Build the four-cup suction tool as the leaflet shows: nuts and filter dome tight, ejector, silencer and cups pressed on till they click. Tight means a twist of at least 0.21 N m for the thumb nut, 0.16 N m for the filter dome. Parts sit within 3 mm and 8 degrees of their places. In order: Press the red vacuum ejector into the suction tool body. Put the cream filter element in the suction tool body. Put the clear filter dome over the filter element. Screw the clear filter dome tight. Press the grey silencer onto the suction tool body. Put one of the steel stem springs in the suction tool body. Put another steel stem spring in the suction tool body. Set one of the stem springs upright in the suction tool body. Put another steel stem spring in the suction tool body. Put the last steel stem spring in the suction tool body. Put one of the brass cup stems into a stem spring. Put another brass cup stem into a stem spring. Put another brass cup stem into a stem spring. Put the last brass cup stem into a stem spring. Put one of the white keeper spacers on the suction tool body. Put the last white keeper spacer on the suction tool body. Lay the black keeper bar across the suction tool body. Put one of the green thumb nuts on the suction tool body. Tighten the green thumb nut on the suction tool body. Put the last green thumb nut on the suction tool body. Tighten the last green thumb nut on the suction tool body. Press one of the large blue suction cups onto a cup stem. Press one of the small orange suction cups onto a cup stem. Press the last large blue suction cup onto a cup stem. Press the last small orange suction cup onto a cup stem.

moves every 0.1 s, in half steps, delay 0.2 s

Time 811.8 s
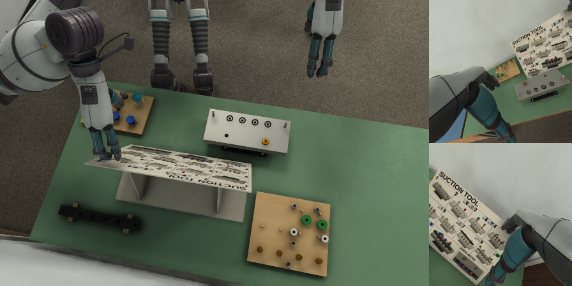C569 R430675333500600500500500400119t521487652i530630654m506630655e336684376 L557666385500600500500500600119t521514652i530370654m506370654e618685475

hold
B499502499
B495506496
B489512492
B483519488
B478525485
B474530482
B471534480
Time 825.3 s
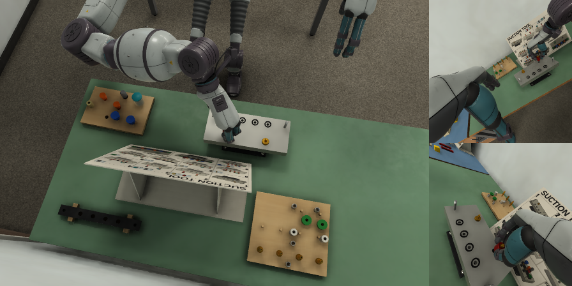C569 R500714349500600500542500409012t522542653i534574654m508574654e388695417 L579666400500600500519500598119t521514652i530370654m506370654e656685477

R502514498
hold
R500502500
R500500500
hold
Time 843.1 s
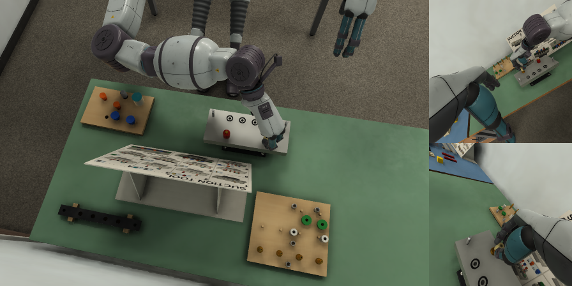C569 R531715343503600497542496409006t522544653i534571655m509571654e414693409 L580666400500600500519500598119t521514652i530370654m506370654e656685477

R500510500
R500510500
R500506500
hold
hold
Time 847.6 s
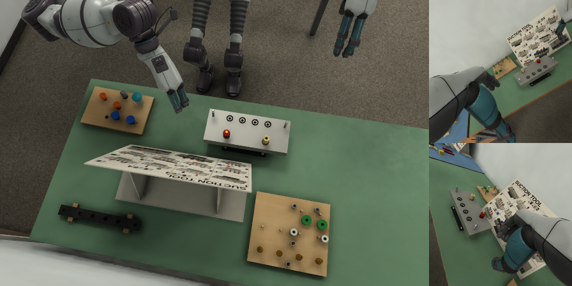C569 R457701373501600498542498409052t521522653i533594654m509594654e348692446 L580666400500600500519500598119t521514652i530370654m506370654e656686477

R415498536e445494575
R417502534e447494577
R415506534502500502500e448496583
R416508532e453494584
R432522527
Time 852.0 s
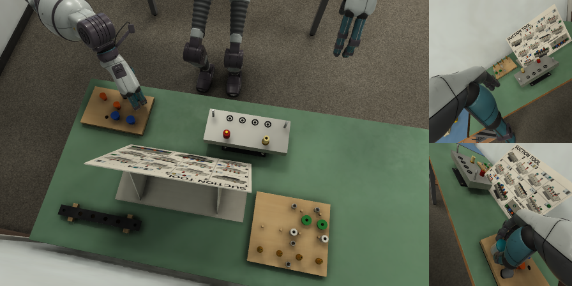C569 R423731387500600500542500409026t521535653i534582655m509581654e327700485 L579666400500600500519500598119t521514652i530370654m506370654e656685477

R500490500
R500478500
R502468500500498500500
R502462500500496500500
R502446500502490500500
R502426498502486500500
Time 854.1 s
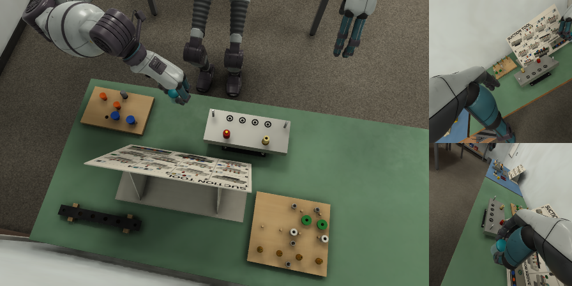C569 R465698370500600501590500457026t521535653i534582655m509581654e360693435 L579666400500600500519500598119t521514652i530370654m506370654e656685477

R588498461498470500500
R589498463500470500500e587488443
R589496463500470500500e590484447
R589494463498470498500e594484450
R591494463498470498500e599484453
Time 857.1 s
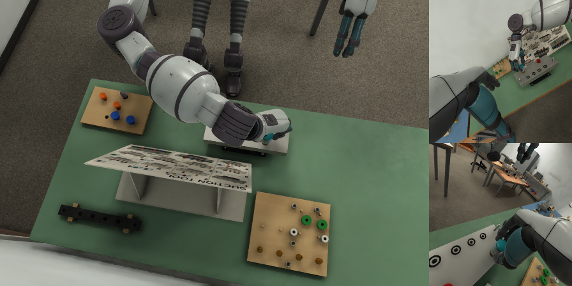C569 R531713342502600501594498534026t521535653i534582655m509581654e427672405 L580666400500600500519500598119t521514652i530370654m506370654e656685477

R500508500
R500506500
R502504500
R500506502
R500506502
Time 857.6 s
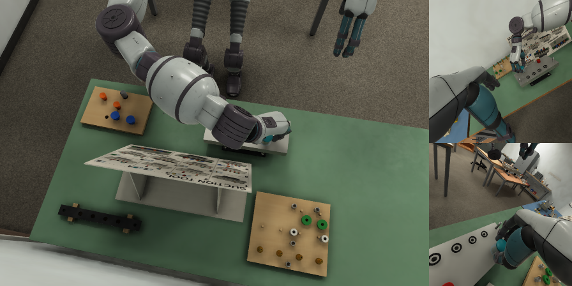C569 R531716342502600501594498534026t521535653i534582655m509581654e427671405 L579666400500600500519500598119t521514652i530370654m506370654e656685477

hold
R500500500
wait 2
R498500500500506500500
R498500502500512500500
R498500502500520500500
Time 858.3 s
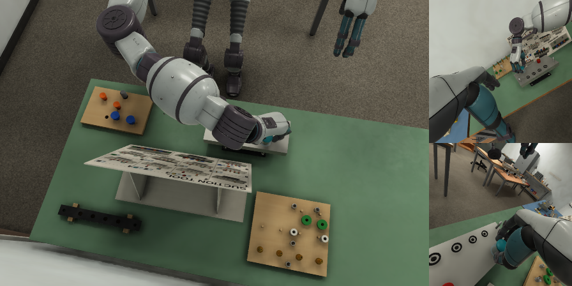C569 R531717342502600501594498534026t521535653i534582655m509581654e426671405 L580667400500600500519500598119t521514652i530370654m506370654e656685477

R498500502500526500500t504515496i498491497
R498500500500532500500e458486506
R498500500500536500500e456480506
R498500500500540500500e455476508
R498500502500540498500e455476510
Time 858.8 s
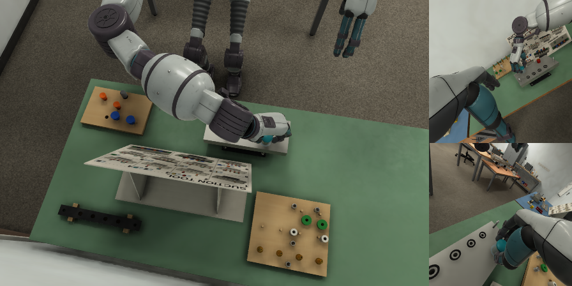C569 R531717342502600501599498514026t521535653i533582654m509581654e418669406 L580667400500600500519500598119t521514652i530370654m506370654e656685477

R498500502500540498500
R498500502500540498500
R500500502500540500500
R500500502498540500500e481454508
R498500500498540500500e483448509
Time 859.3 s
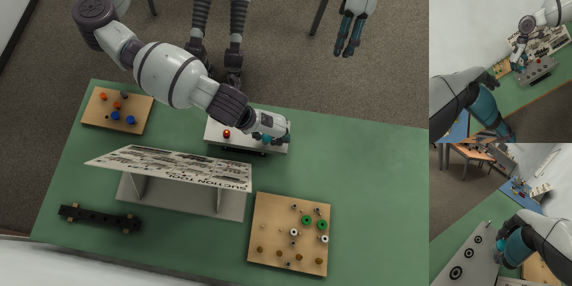C569 R531717342502600500598498479026t521535653i533582654m509581654e410662408 L580667400500600500519500598119t521514652i530370654m506370654e656685477

R498500500500540498500e488444510
R500500500500540498500
R500500500500540500500
R500500500498540500500
R500500500498538500500
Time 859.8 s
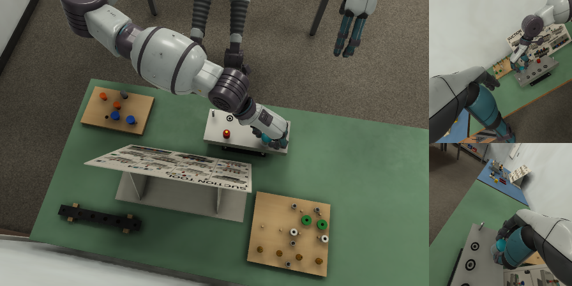C569 R531717342502600499585498448026t522535653i533582654m509581654e409649411 L580666400500600500519500598119t521514652i530370654m506370654e656685477

R498500500498538500500e516444511
R498500500500540500500
R500500500500540500500
R500500500500540500500t501515497
R500500500498540502500e532464506
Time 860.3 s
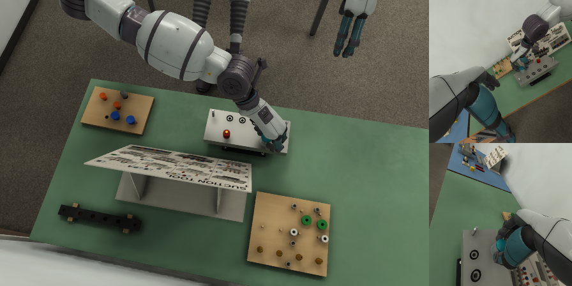C569 R531717342502600499563498422026t522535653i533582654m509581654e413637413 L580667400500600500519500598119t521514652i530370654m506370654e656685477

R500500500498540502500e535468504
R500500500500540502500e528488499
R500502500500538500500e519510494
R500502500500538500500e523510494
R500500500498538500500
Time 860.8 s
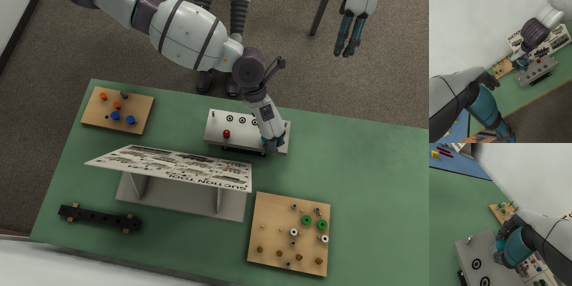C569 R531717343501600498533498405026t522535653i533582654m509581654e419633413 L580666400500600500519500598119t521514652i530370654m506370654e656685477

R500500500498540502500
R500502500498540502500e535508493
R502502500500540502500e530528488
R500502500500540500500e526540485
R500502500500538502500e528540487
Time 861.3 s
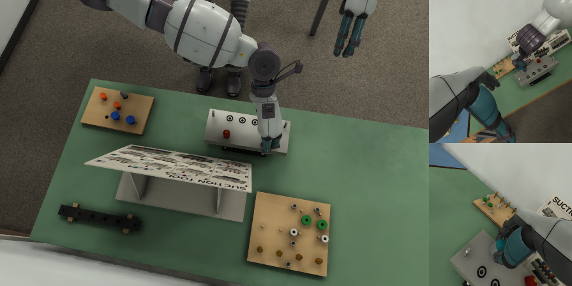C569 R532717343500600498499498400026t522535653i533582654m509581654e427635411 L580666400500600500519500598119t521514652i530370654m506370654e656685477

R502502500498538502500t500515496i499490498e532544486
R502502500498538502500e532550486
R502502500500540502500e536548487
R500502498500540502500e537550489
R500502498500538502500e537548491
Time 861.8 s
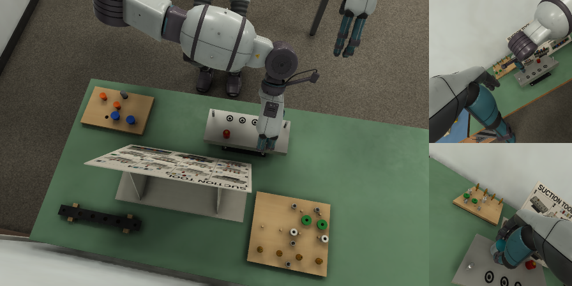C569 R532717342500600498466498406026t521535653i533582655m509581654e434646408 L580666400500600500519500598119t521514652i530370654m506370654e656685477

R500502500500534502500e533552492
R500502500500530502500
R500504500500522502500
R500502500498514502500
R498502500500508500500
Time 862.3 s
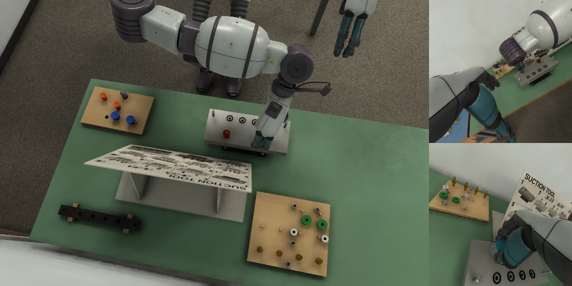C569 R532717342499600499439498420026t520535653i533581655m509581654e442655406 L579667400500600500519500598119t521514652i530370654m506370654e656685477

R498502500500502500500
hold
hold
Rt502512497i499494498m500495498
Rt501504499i500498499m500498499
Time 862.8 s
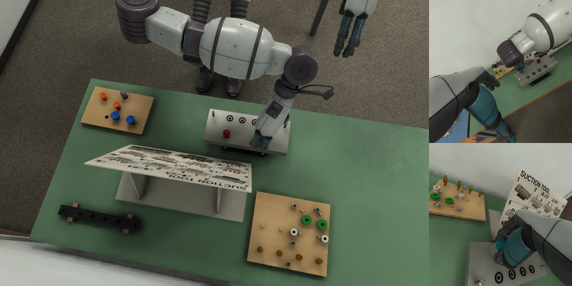C569 R532717342498600498436498423027t521534653i534582654m509581654e443656406 L580666400500600500519500598119t521514652i530370654m506370654e656685477

Rt500499500i500501500m500501500
hold
R500502500t500499500i500501500m500501500
Ri500501500m500501500
Rt500497500i500503500m500503500
Rt500493500i500507500m500507500
Ri500506500
Rt501496500
Ri500501500
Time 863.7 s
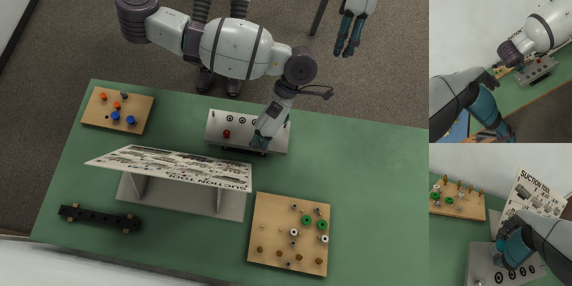C569 R532717342498600498436498423041t521527653i534589655m509588654e443656406 L579666400500600500519500598119t521514652i530370654m506370654e656685477

Rt501501500
hold
R498498498502500498500
R495498497504498497500
R495498497504488497500
R498500498502472498500
R498500500500452500500
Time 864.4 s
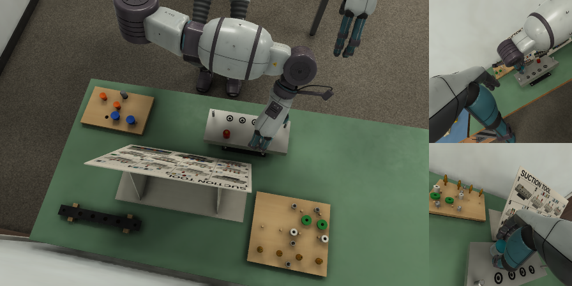C569 R531717342499600500437499422042t521527653i534590655m509589654e441656406 L580666400500600500519500598119t521514652i530370654m506370654e656685477

R498500500500434500500
R498500500500418498500e411530501
R498500500502408498500e399540505
R498500500502404498500e404538508
R500500500500402498500e414532510
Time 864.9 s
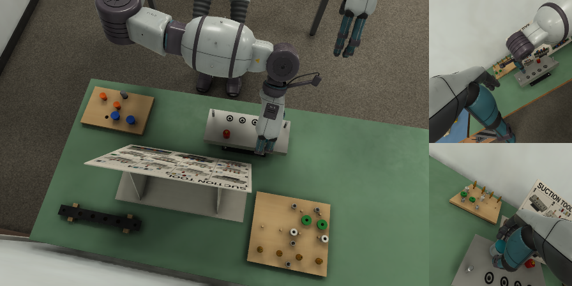C569 R531717342499600500484500401042t522527653i534590655m509589654e424660406 L580666400500600500519500598119t521514652i530370654m506370654e656685477

R500500500499406496500e428534509
R500500498501410496500e447536508
R498498498501416496500e465538507
R500500498502418498500e482542503
R500500498502420498500e498536500
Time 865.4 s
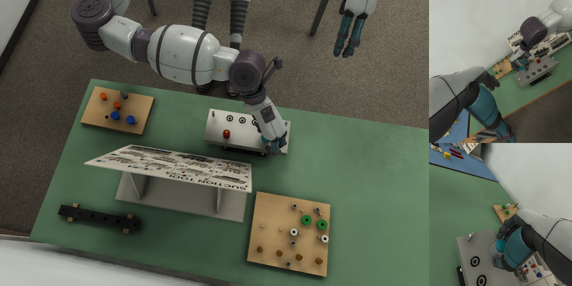C569 R531716342499600500560501420042t522527653i534590655m509589654e409667408 L579666400500600500519500598119t521514652i530370654m506370654e656685477

R500504500502420498500e513536495
R500498498502422498500e529534494
R500502500502418500500e551542490
R502500500502414500500e571534489
R502504502502408500500e591516487
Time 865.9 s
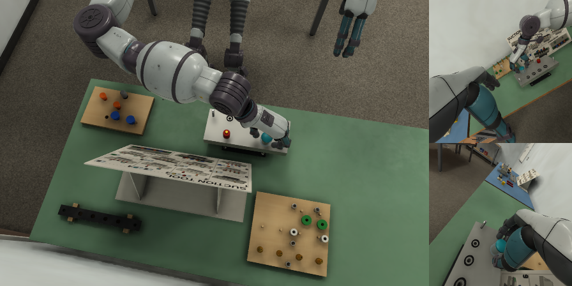C569 R531716342500600499597500476042t522527653i534590655m509589654e413676407 L579666400500600500519500598119t521514652i530370654m506370654e656685477

R502500500502404500500e606472488
R502500502502408502500e618444490
R502498500502416502500e626450497
R502498500500432502500e616472501
R500500500500448502500e597486506
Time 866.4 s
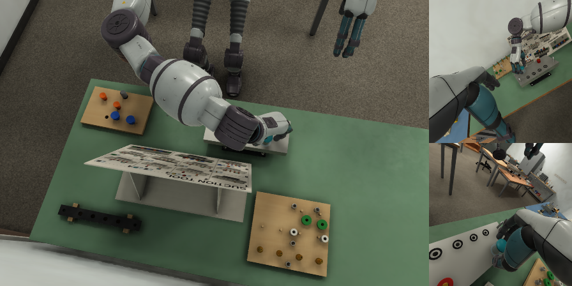C569 R531717342501600500586499552042t522527653i534590655m509589654e438671405 L579667400500600500519500598119t521514652i530370654m506370654e656685477

R500502502501468504500e566490506
R500500502501484504500
hold
hold
hold
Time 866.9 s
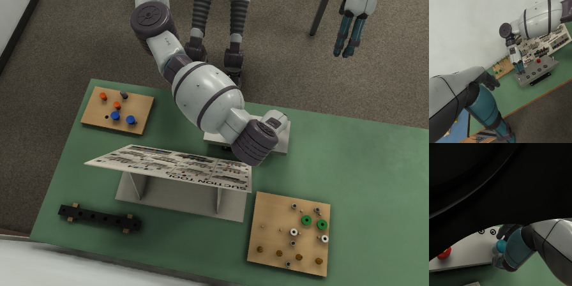C569 R531717342501600500564500577042t522527653i534590655m509589654e452669406 L580667400500600500519500598119t521514652i530370654m506370654e656685477

Rt500502500i500498500m500499500
Rt500505500i500495500m500496500
Rt500505500i500495500
Rt500505500i500495500m500496500
Rt500504500i500495500m500496500
Rt500504500i500495500m500496500
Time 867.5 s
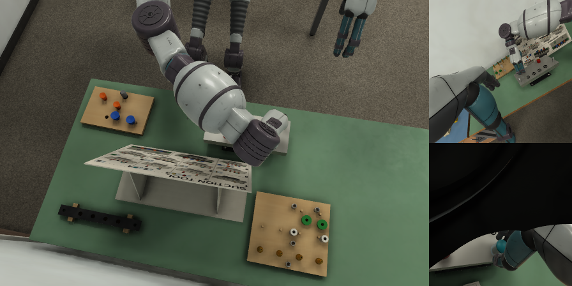C569 R531716342500600500564500577034t522531653i534585655m509586654e452669406 L580666400500600500519500598119t521514652i530370654m506370654e656685477

Rt500499500i500495500m500496500
Rt500503499i500498499m500499499
Rt500510498i499496499m500497499
Rt501517496i499494498m500495498
Rt501517496i499493498m500494498
Rt502517496i499491498m500492498
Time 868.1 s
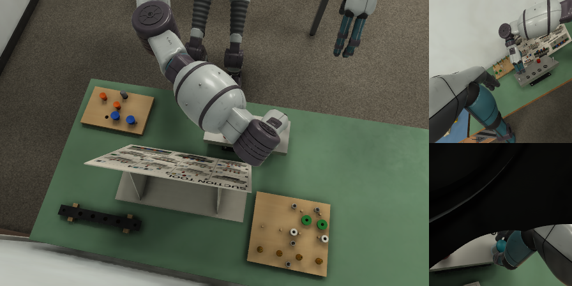C569 R531716342500600500564500577028t521534653i534582655m509582654e452669406 L579666400500600500519500598119t521514652i530370654m506370654e656685477

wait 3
R500500500500506500500
R500502500500512500500
R500500500500520500500
R500500500500526500500
R500500500500532500500
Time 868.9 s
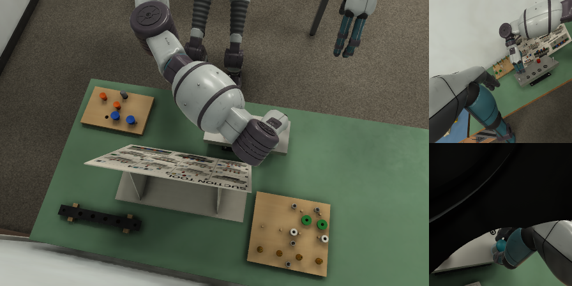C569 R531716342500600500568500573027t521534653i534581655m509582654e448670405 L579666400500600500519500598119t521514652i530370654m506370654e656685477

R500500500500536498500
R500500500500538498500
R500500500500540498500e435500500
R500502500500540498500e439494501
R500502500500538498500
